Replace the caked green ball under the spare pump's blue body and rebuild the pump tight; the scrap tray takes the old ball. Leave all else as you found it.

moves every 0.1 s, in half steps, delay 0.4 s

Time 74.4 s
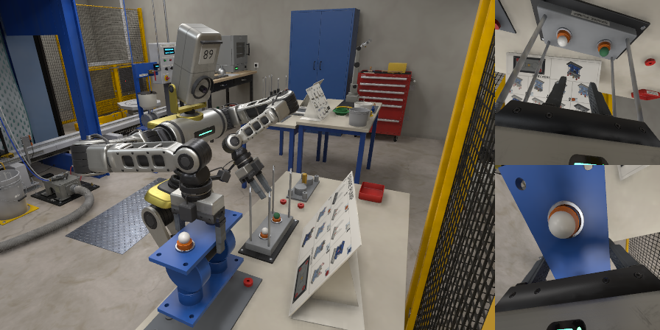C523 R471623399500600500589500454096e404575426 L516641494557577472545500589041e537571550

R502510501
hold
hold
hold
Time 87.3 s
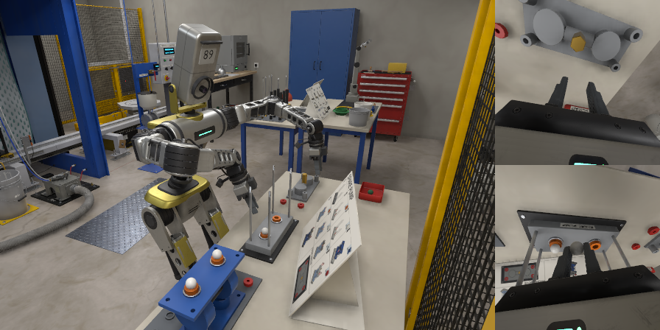C523 R508654498544590498506500600023e457578437 L581655584512599494542500591036e531588643

R538512511500494493500
R518506505
hold
hold
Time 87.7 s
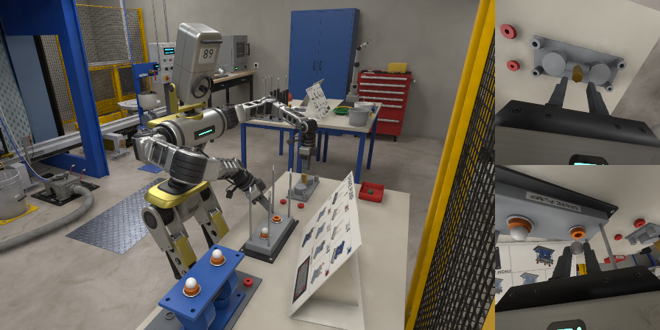C523 R522656505562578508488499599023e461584439 L568655587501600500545500589036e528588645

hold
hold
R503504499 L500500500500500500509
R504508498
R504514501
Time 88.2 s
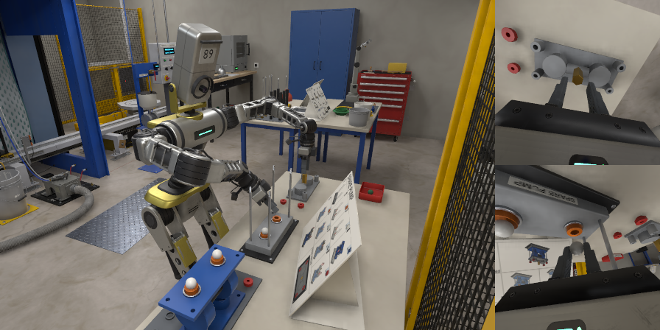C523 R526657506564577509486500599023e463587441 L568655587500600500545500589036e528589646

R506520502
R509524501
R510524499
R507520500
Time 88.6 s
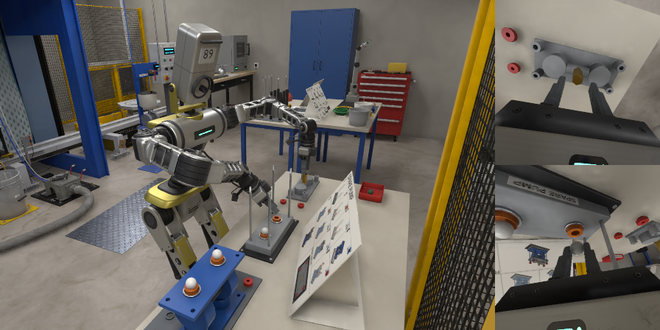C523 R526658505564577509486500599023e463587441 L568655587500600500545500589045e528589646

R504514501
hold
R500504500
hold
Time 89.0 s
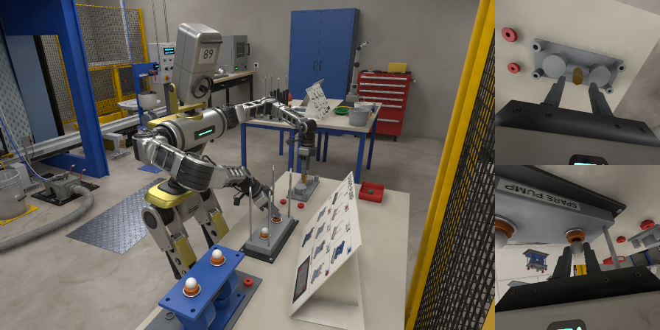C523 R528664506564577509486500599023e464591442 L568655587500600500545500589045e528589646

hold
R498500499500500500514
R498500499500500500513
hold
R500492500
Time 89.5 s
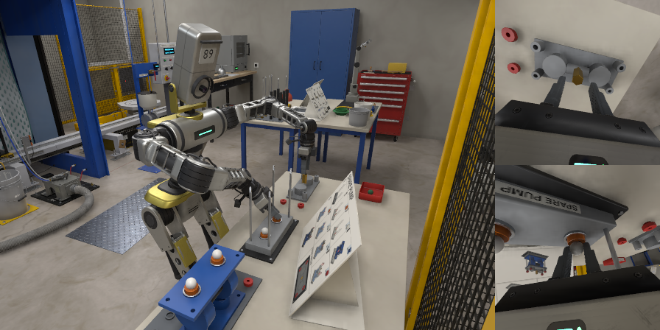C523 R529665506564577509486500599023e464592442 L568655587500600500545500589045e528589646

R500482500
R500466500
R500450500
R497420501
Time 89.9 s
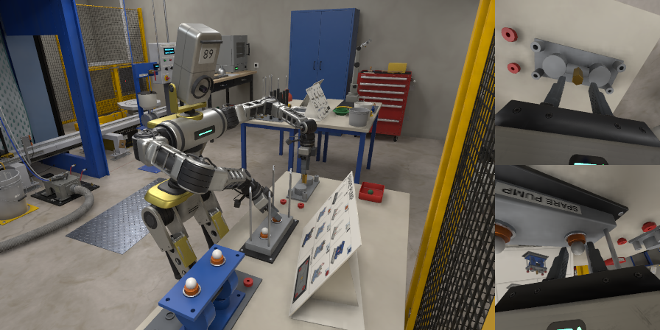C523 R528664506564577509486500599036e464592442 L568655587500600500545500589045e528589646

R494396501
R494380501
R496374499
R496374499
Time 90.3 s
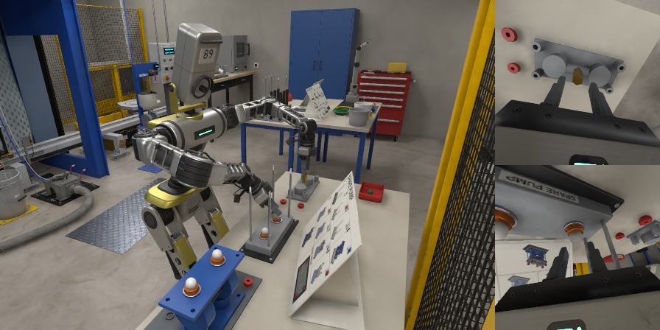C523 R528656506564577509486500599036e463584441 L568655587500600500545500589045e528589646

R493382493
R483406472499502502500e443446491
R471436447501504503500e429468477
R457470416501516506500
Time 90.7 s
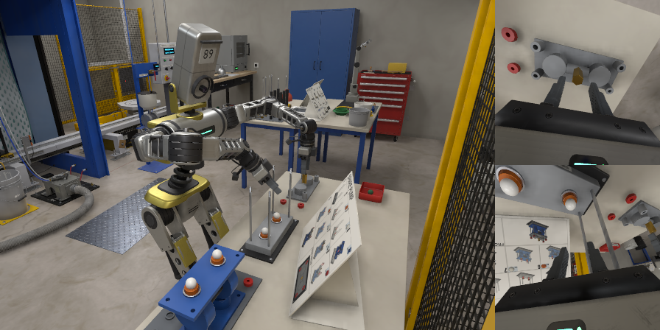C523 R527630506564576509486500599036e456566441 L568655587500600500545500589045e528589646

R448496391501532510500
R442508377501556517500
R443508373502578526500e451490491
R441508369509594530500e462486499
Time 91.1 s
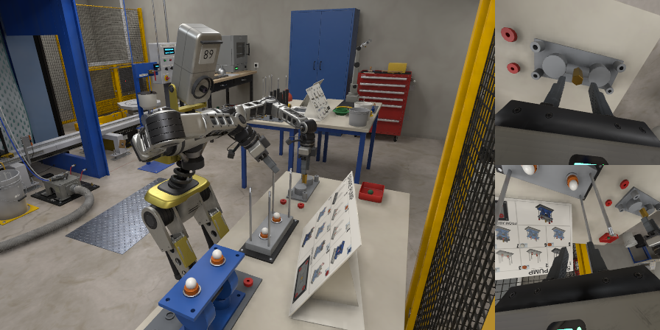C523 R523613500563577508487500599036e446558438 L568655587500600500545500589045e528589646

R437506364515604532500e466492497
R432504361520608528500e464504493
R432502361525608524500e460514488
R431504365529606517500e457524486
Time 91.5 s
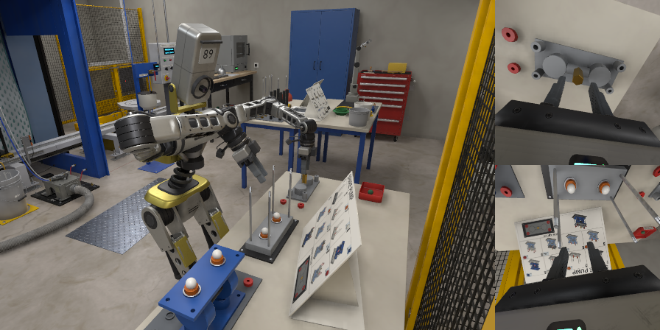C523 R511613475553584487525499597036e431559432 L568655587500600500545500589045e528589646

R432506371530606513500e457526486
R433510374532602507500e453530488
R435512377529594500500
R441524391521576497500
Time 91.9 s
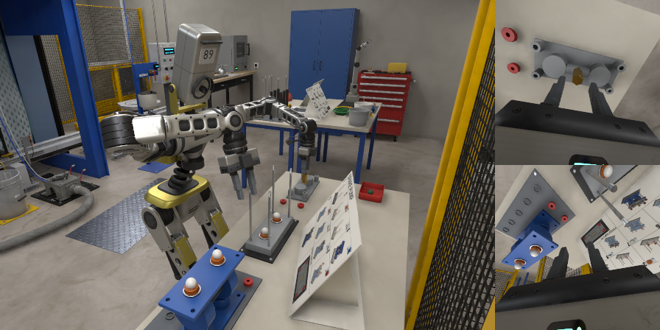C523 R496613443514596475590498544036e419561430 L568655587500600500545500589045e528589646

R451538407514554497500
R463550422508528498500
R470554437503512499500
R478544457
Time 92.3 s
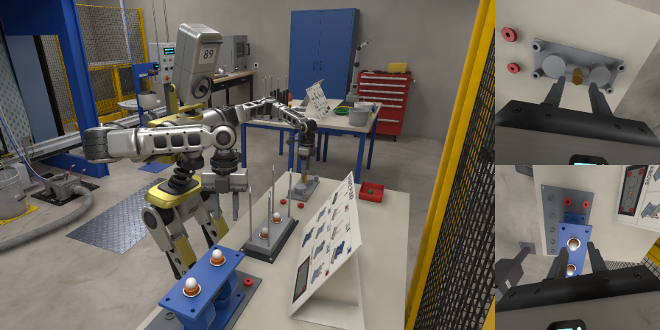C523 R481615416499600495596499474036e409568427 L568655587500600500545500589045e528589646

R486530474
R493514488
R498504496
hold
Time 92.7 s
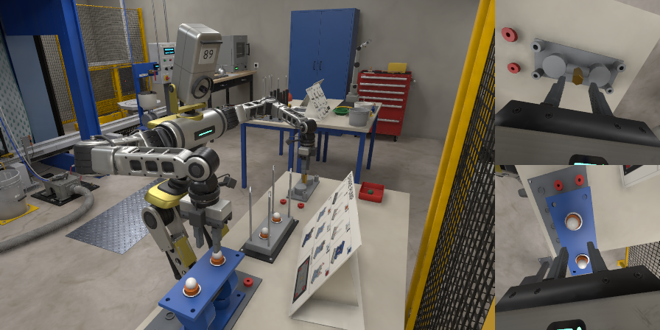C523 R474624402500600501590500456036e406573426 L568655587500600500545500589045e528589646

hold
hold
R502500501500500500540
R501500503500500500540
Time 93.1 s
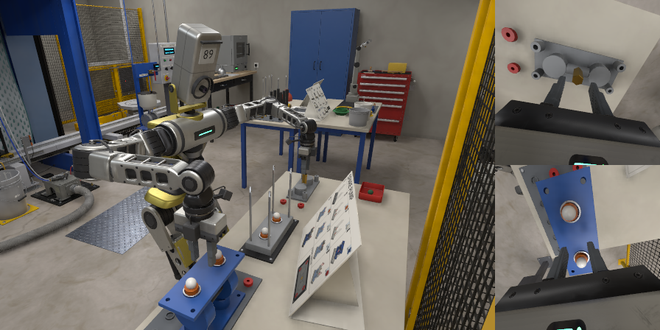C523 R472628399500600500590500455036e406575426 L568655587500600500545500589045e528589646

R501500503500500500540
R500500500500500500532
hold
hold
R499506502
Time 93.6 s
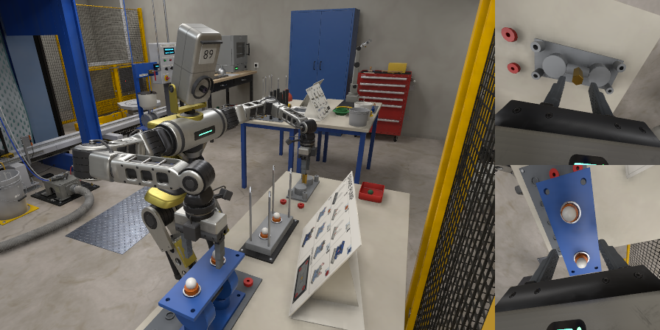C523 R472628399500600500590500455076e406575426 L568655587500600500545500589045e528589646

R499516504
R499528504
R501540503e497502501
R501546503e498508499
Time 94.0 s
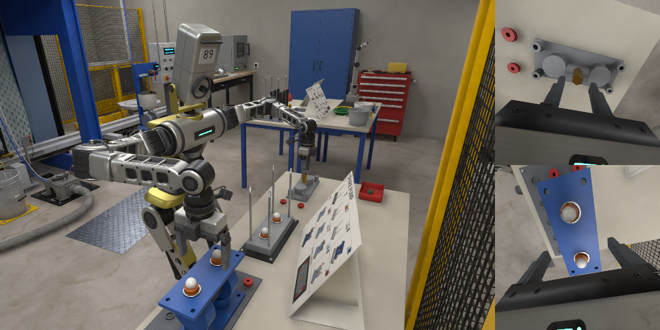C523 R472629399500600500590500456108e405575426 L568655587500600500545500589045e528589646

R502544501e501510498
R500546500
R501548498
R498542499
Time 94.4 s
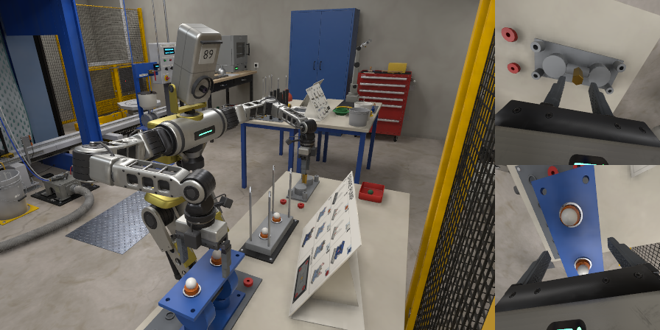C523 R472636400500600500590500455108e405576426 L568655587500600500545500589045e528589646

R500530500
R500518500
hold
hold
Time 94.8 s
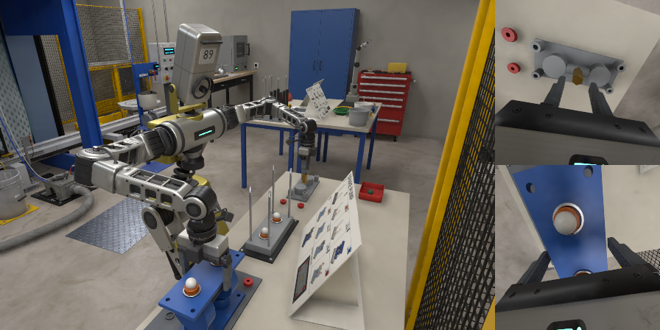C523 R472646400500600500590500455108e406579425 L568655587500600500545500589045e528589646

hold
R500500500500502500460
R500500500500502500460
R500500500500500500460
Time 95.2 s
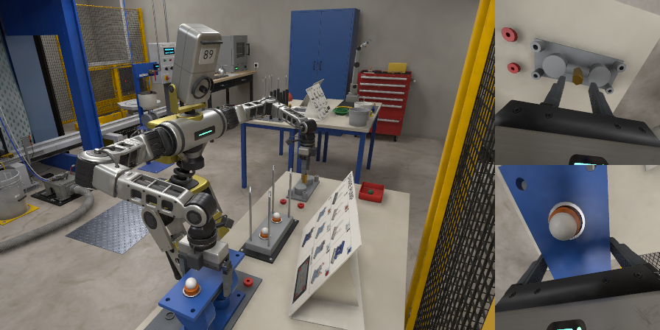C523 R472649400500600500590500455108e406580425 L568655587500600500545500589045e528589646

R500500500498500499490
R500496500500500500490
R502488501500500500490
R501464503
R501428503
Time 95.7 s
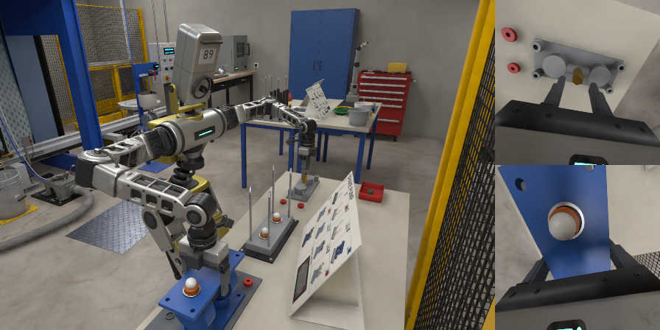C523 R472649400500600500589500455096e406580425 L568655587500600500545500589045e528589646

R503396502
R504376501
R503372499e504460508
R504370498e511456509
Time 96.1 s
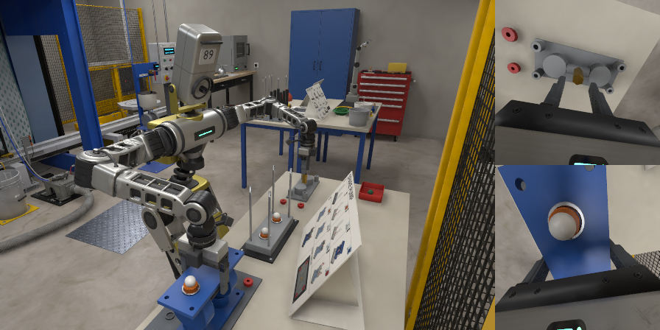C523 R472645400499600501589501455096e406579425 L568655586500600500545500589045e528589646

R502372504e515456510
R504370512e517454514
R514374529e522450517
R529380553e531448518
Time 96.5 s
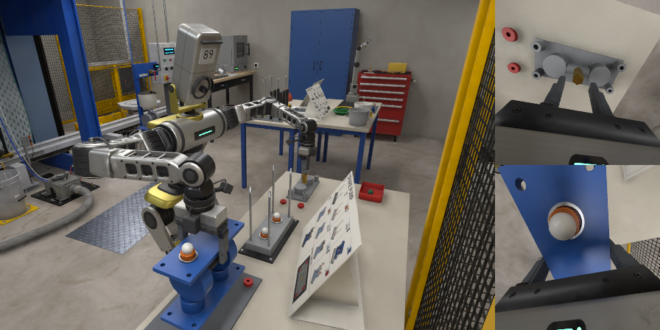C523 R472621400500600501589501455096e406573426 L568655586500600500545500589045e528589646

R543398577e534450520
R548422594e534456520
R551450604e532464521
R554470606e534468520
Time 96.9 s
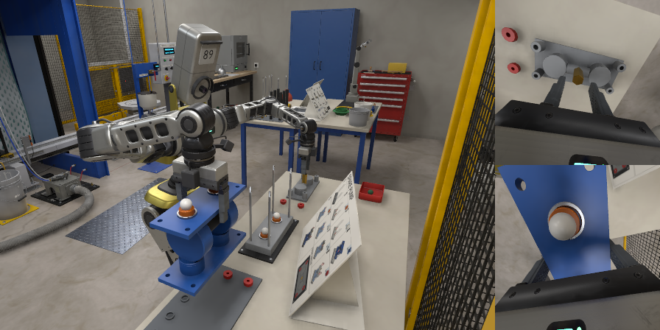C523 R474596404500600501589500455096e410564429 L568655586500600500545500589045e528589646

R556484604e540472519
R557490605e545472523
R559494606e552472527
R561494610e558472532
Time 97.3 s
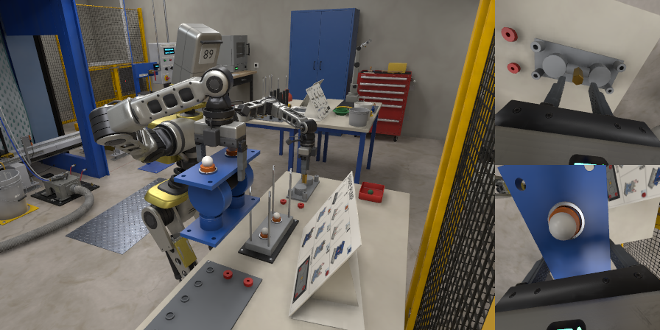C523 R485582424500600500589500455096e417554433 L568655586500600500545500589045e528589646

R559494614e562472537
R556492611e562474541
R552490609e562476548
R552488606e561478553
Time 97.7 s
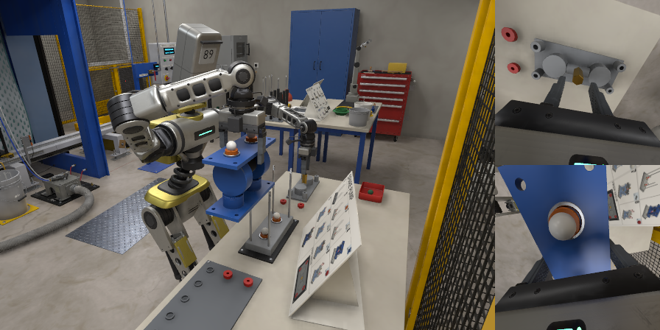C523 R497582446500600500589500455096e427548438 L568655586500600500545500589045e528589646

R550488605e561480557
R548488601e558482560
R539492586e550490555
R530496563e536496540
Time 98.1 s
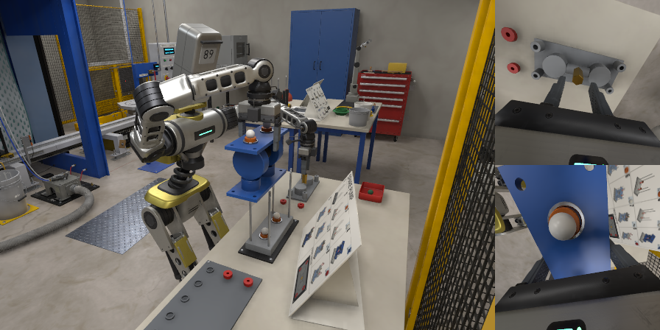C523 R510582473500600500589500455096e444542449 L568655586500600500545500589045e528589646

R517502535e521500523
R508508513e507502507
R502512501e501504498
R499510497500502500500e499502494
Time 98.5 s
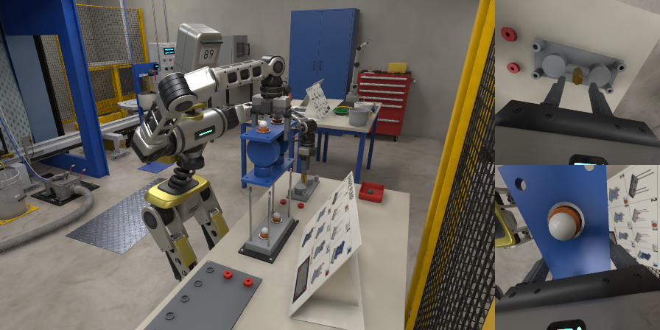C523 R519581492500600500589500455096e455540460 L568655587500600500545500589045e528589646

R500502500e499500497
hold
hold
hold
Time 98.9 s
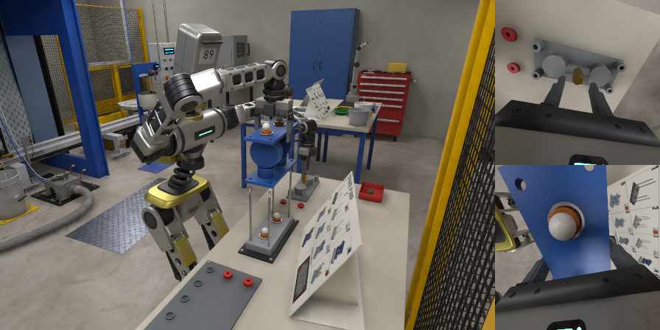C523 R520585493500600500589500455096e457540461 L568655586500600500545500589045e528589646

hold
hold
hold
R497490501
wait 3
R497496501
R497500501
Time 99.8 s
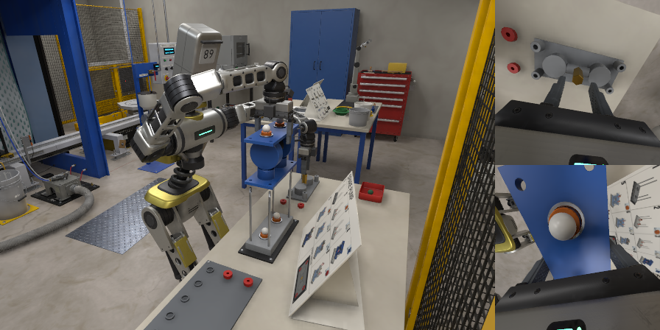C523 R520585493500600500589500454096e457540461 L568655586500600500545500589045e528589646

R498504499
R498504499
R497504501
R499504502
R499504502
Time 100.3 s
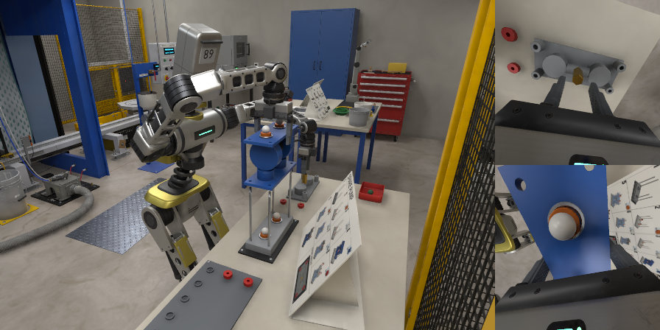C523 R520586493500600500589500454096e457541460 L568655586500600500545500589045e528589646

R499504502
R499504502
R500504500
R500502500
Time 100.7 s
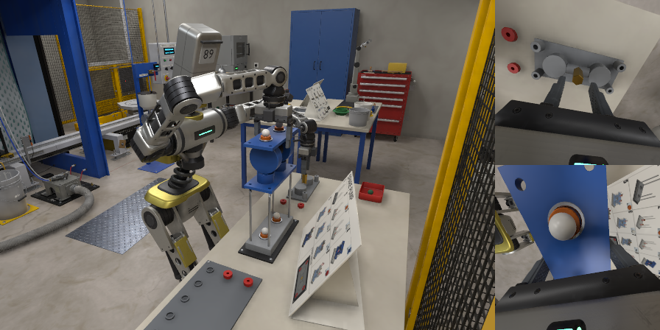C523 R520589493500600500589500454096e457541459 L568655586500600500545500589045e528589646

R499500502
R499500502
R499502502
R498504499
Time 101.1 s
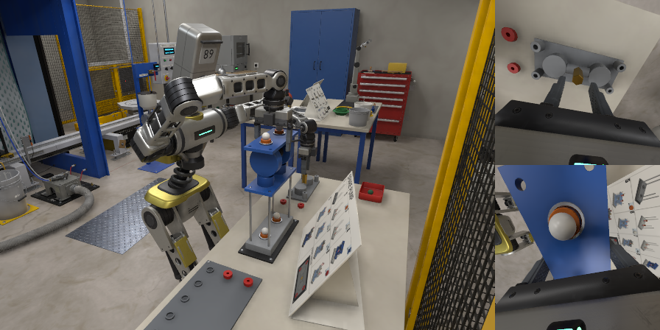C523 R520592493500600500589500454096e457542459 L568655586500600500545500589045e528589646

R498506499
R498510499
R500492500
hold
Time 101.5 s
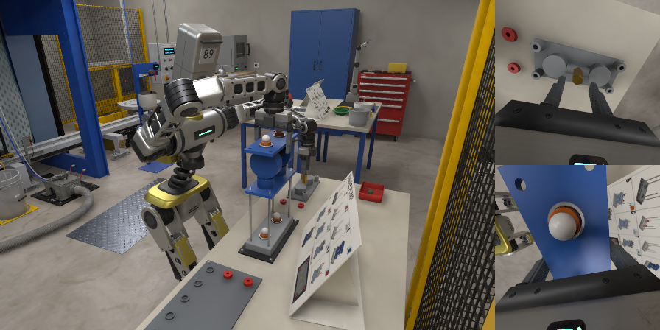C523 R520593493500600500589500454096e457543458 L568655587500600500545500589045e528589646

hold
hold
hold
hold
R499492502
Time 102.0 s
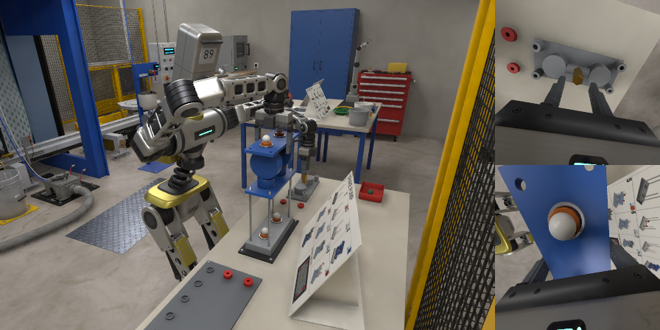C523 R520594493500600500589500454096e458543458 L568655586500600500545500589045e528589646

R499496502
R499498502
R497500501
hold
hold
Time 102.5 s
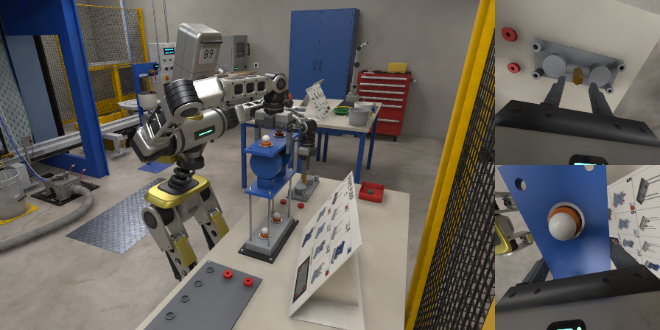C523 R520594493500600500589500454096e458543458 L568655586500600500545500589045e528589646

R499492502
hold
hold
R500498500 L499506502
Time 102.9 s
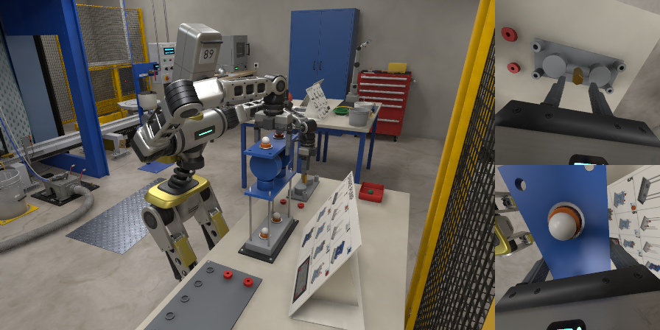C523 R520595493500600500589500454096e457544457 L568655586500600500545500589045e528589646

R500506500 L499514502
R500526500 L499520502
R499544502 L500522500
R497558501 L500528500
R497560501 L498534499
R497556501e508516491 L498536499
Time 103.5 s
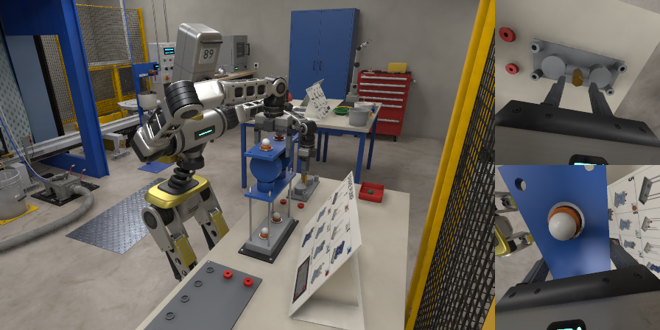C523 R520599493500600500589500454096e458545457 L568658587500600500545500589045e528589645

R499550502e509514497 L500530500
R499538502e508512498 L499518502
R499524502e508512498
R500512500e506506499
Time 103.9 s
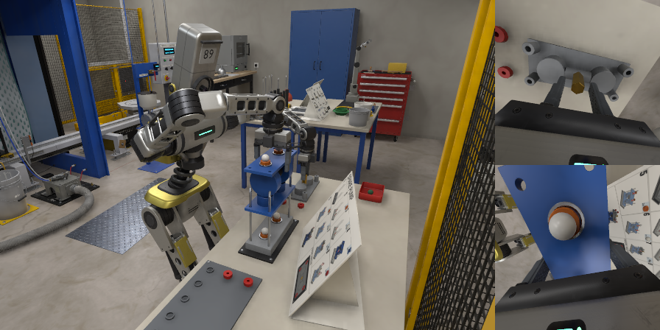C523 R520613493500600500589500454096e460550454 L568664586500600500545500589045e529589644

R500506500e503502499
hold
L500500500
R499492502
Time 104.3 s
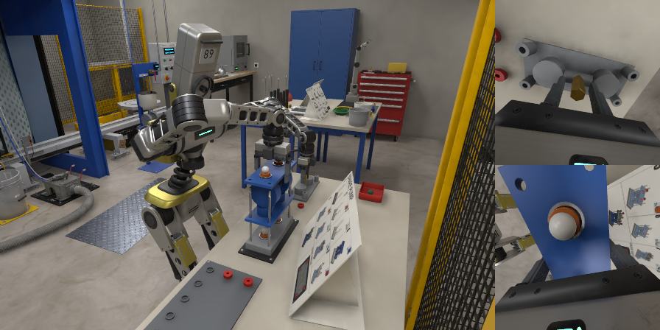C523 R520621493500600500589500454096e462552453 L568667586500600500545500589045e530589644

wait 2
R499496502
R500500500
R500502500
R500502500
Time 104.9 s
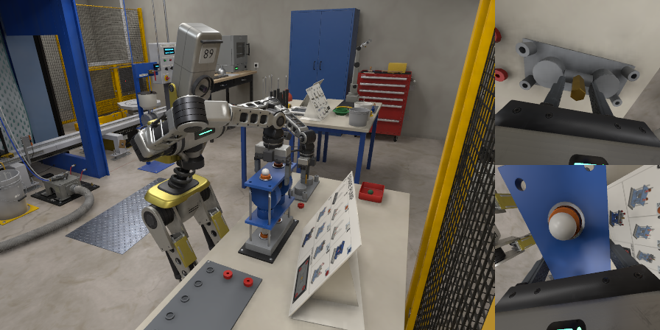C523 R520622493500600500589500454096e462553453 L568667586500600500545500589045e530589644

R498502499
R498502499498500499500
R498502499
R500502500
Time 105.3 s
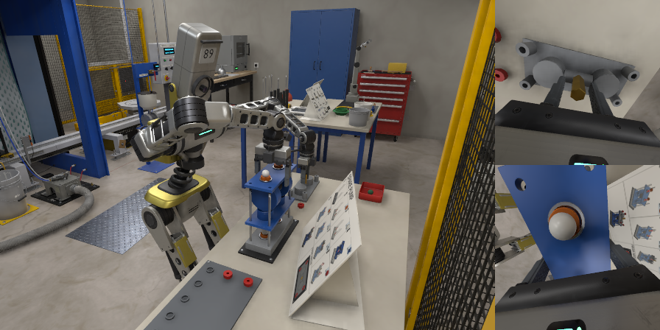C523 R520623493500600500589500454096e462553453 L568667586500600500545500589045e530589644

R500502500
R500502500
R498504499
R498504499
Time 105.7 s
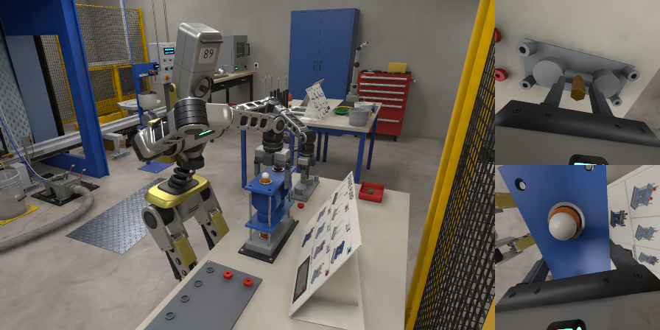C523 R520626493500600500589500455096e463554453 L568667586500600500545500589045e530589644

R500502500
R500500500
hold
hold
